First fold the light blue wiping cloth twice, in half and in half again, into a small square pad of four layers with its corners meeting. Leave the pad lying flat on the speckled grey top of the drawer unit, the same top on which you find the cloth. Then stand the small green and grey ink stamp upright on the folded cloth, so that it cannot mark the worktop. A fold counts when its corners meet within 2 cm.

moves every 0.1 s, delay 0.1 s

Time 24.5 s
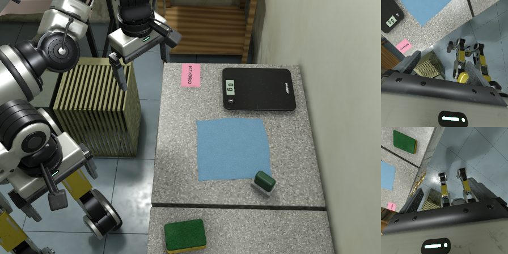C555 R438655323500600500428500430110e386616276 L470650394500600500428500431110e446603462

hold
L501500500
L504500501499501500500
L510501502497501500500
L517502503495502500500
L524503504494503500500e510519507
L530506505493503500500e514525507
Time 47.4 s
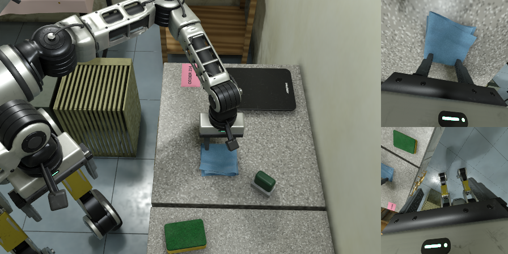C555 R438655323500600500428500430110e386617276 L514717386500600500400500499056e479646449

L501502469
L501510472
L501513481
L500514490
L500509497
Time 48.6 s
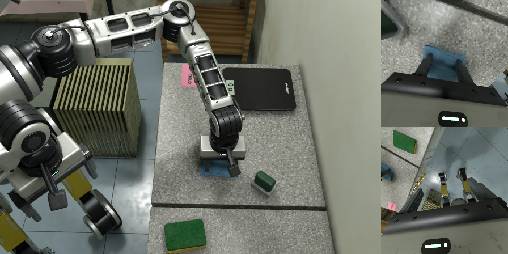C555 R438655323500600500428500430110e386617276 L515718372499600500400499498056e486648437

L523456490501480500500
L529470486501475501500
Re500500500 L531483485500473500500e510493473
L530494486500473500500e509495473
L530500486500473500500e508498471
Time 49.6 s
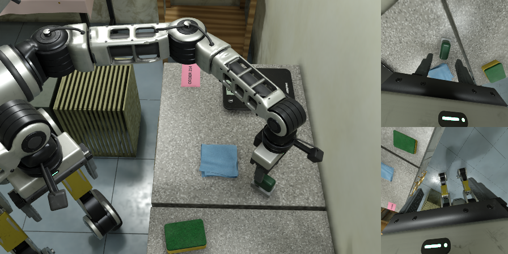C555 R438655323500600500428500430110e386617276 L542699359499600500434499425056e493644413

hold
hold
hold
L489502503498510499497
L478505506496521498493
L474506508495524497500
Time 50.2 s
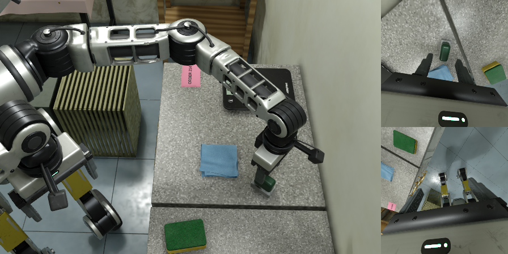C555 R438655323500600500428500430110e386617276 L541699359500600498430499428053e493644415

L474507507494524497500
L473509506494524497500
L471512507495524497496
L469517508495524498500
L469521508495524498500
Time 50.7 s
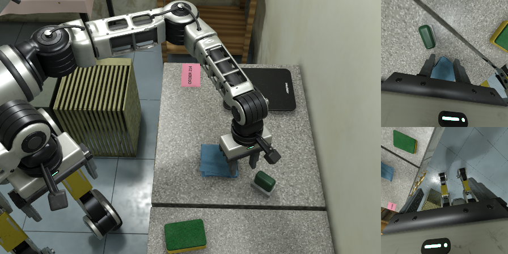C555 R438655323500600500428500430110e386617276 L526704363504599487406499467045e488646433

L472524507495521498500
L477525506496517498500
L487518503498509499500
L496509501
hold
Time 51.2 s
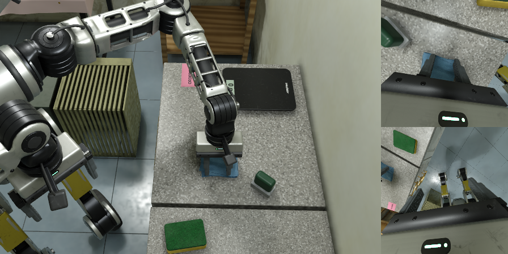C555 R438655323500600500428500430110e386617276 L513716367502598479400502501045e483647443

hold
hold
L501506500
L501511501
L500511501
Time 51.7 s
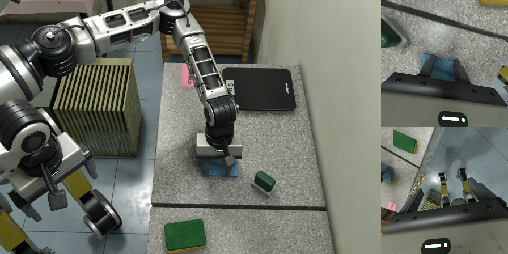C555 R438655323500600500428500430110e386617276 L513718367502598479400502500045e483648443

L500507500
L500504500500500500497
L499503500500500500508
L500503500500500500490
L500503501500500500508
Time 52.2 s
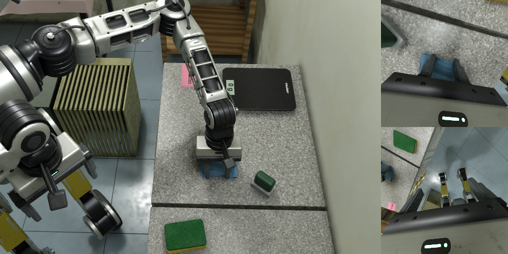C555 R438655323500600500428500430110e386617276 L513721367502598479400502500042e483648442

hold
hold
hold
L499503500501500501505
hold
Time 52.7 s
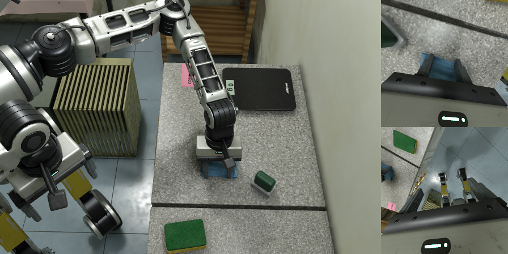C555 R438655323500600500428500430110e386617276 L513721367502598479400502500055e483648442

L499503500500500500504
hold
L499502501
L499499501
L499493501
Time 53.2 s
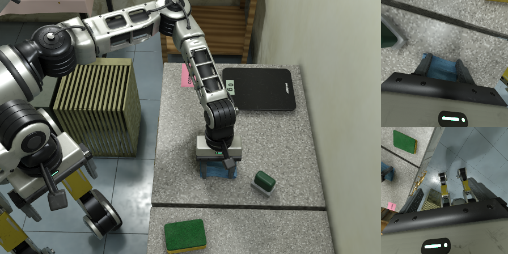C555 R438655323500600500428500430110e386617276 L513720367502598479400502500058e483648442

L500483500
L500476500
L500483500
hold
hold
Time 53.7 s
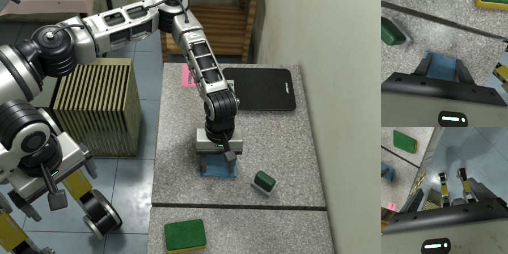C555 R438655323500600500428500430110e386617276 L513713367502598479400502500059e483647444

hold
L504479499501497501500
L510460497502493501497
L519464495503485502500e509492487
L527479493505477503500e514493478
L531488492506474503500
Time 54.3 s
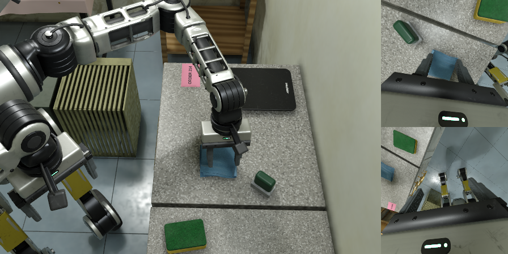C555 R438655323500600500428500430110e386617276 L517701366502598482401500488056e484645441

L531491492506474503500
L531496492506474503500
L530502492506474503500
L530505492506473503500
L528506493506475503500
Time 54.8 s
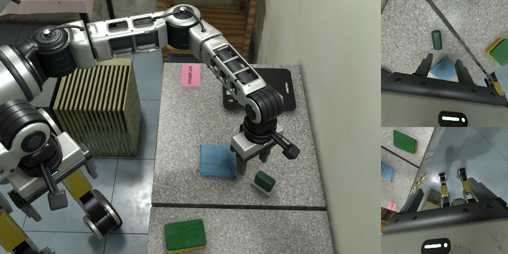C555 R438655323500600500428500430110e386617276 L534697361502600494419498442056e491644423

L518505495504485502500
L508503498
L503501500500500499500
hold
hold
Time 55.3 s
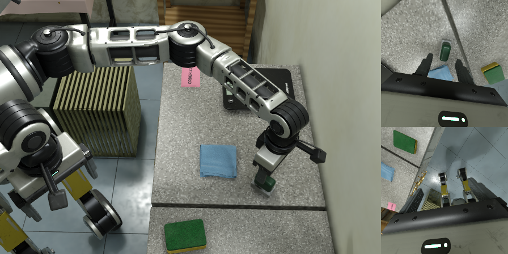C555 R438655323500600500428500430110e386617276 L542699359499600500435499424056e493644412

hold
L500512500500501500500
L499524499500502500495
L499527499
L500523500
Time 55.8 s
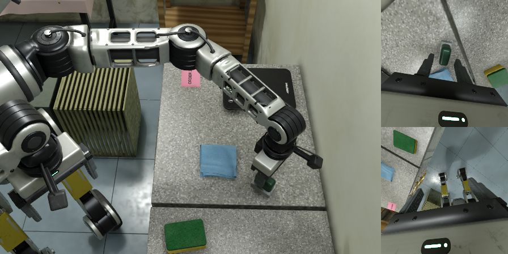C555 R438655323500600500428500430110e386617276 L542706359499600500433500426051e493646411

L500519500
L500516500
L500509500e500501499
L500503500500500500497e499497501
hold
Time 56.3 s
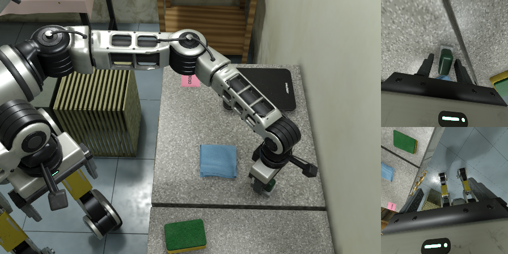C555 R438655323500600500428500430110e386617276 L542714359499600500433500426050e493650411

L500500500500500500493
hold
L500499500500500500493
hold
L500500499500500500493
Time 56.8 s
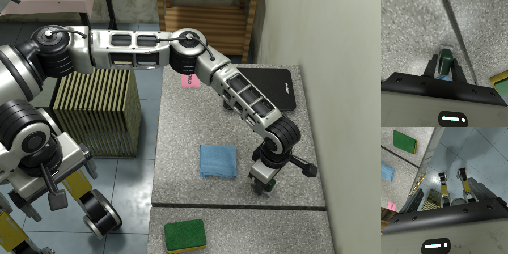C555 R438655323500600500428500430110e386617276 L542714359499600500433500426034e493649411

hold
L500500500500500500493
hold
L500500500500500500493
L500500500500500500504
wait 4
L499481501
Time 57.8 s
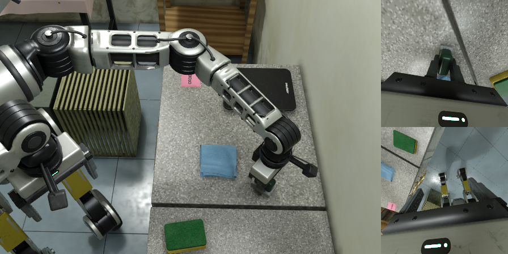C555 R438655323500600500428500430110e386617276 L542714359499600500433500426026e493649411

L496465503
L484467511
L472481519
L466491524
L464496525
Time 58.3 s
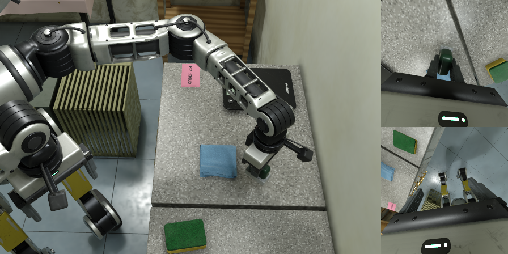C555 R438655323500600500428500430110e386617276 L536702363500600500433500426026e492645421

L463499526
L464501525
L469507521
L477513515
L488513508
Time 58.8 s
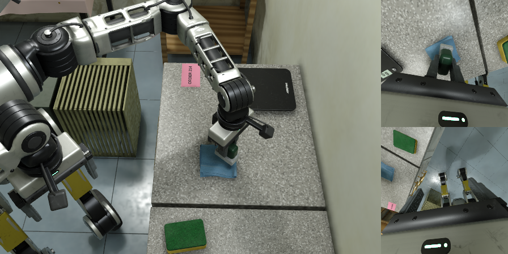C555 R438655323500600500428500430110e386617276 L517701376500600500433500426026e484645441

L496508503
hold
hold
hold
L500507499
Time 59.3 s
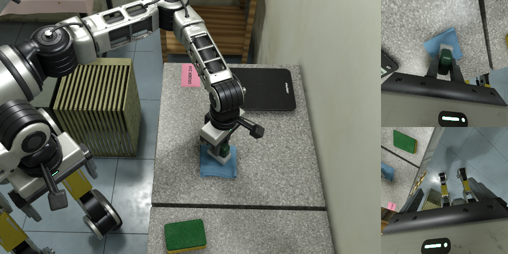C555 R438655323500600500428500430110e386617276 L514705379499600500433500426026e483645443

L500513499
L500514500
L500512501
L500510501
L500507500
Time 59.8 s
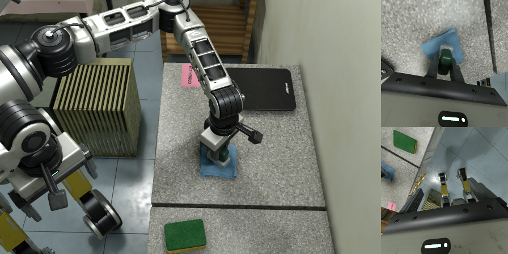C555 R438655323500600500428500430110e386617276 L514711379499600500433500426026e483646443

hold
L500501500
hold
hold
L500500500500500500517
hold
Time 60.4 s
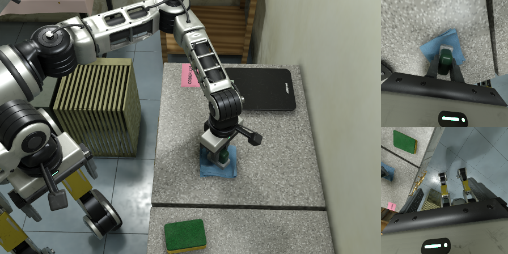C555 R438655323500600500428500430110e386617276 L514713378499600500433500426026e483647443

hold
hold
L500497500500500500505
L500482500
L500466500500500500505
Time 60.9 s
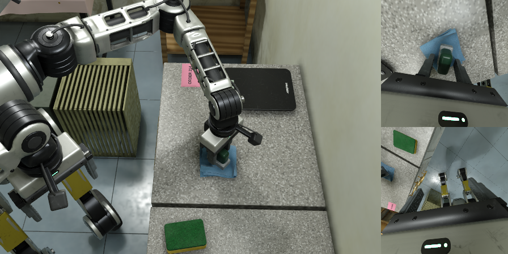C555 R438655323500600500428500430110e386617276 L514711379499600500433500426048e483646443

L500459500
L500459500500500500504
L501459500
Re500501500 L500461500e502491497
L500476500
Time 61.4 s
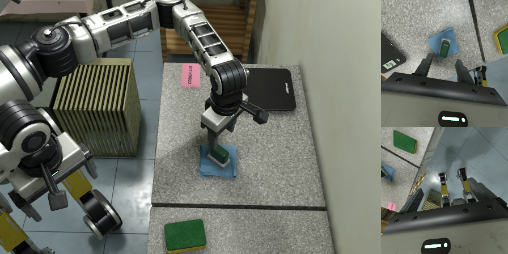C555 R438655323500600500428500430110e386617276 L514689379500600500433500426057e483644443

hold
hold
hold
hold
hold
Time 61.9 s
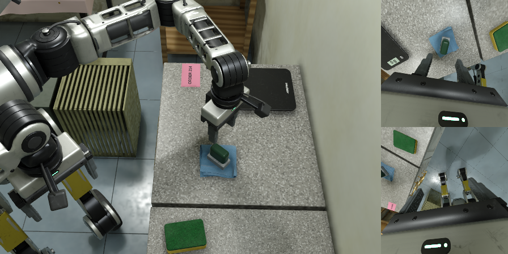C555 R438655323500600500428500430110e386617276 L514685379500600500433500426057e483642443

L500500500
hold
hold
hold
hold
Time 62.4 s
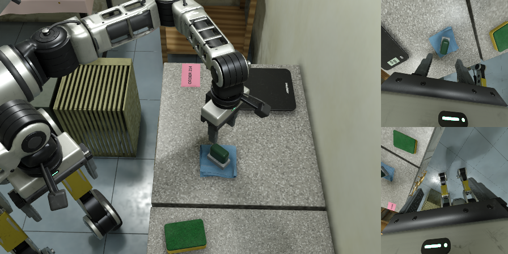C555 R438655323500600500428500430110e386617276 L514685379500600500433500426057e483642443

done
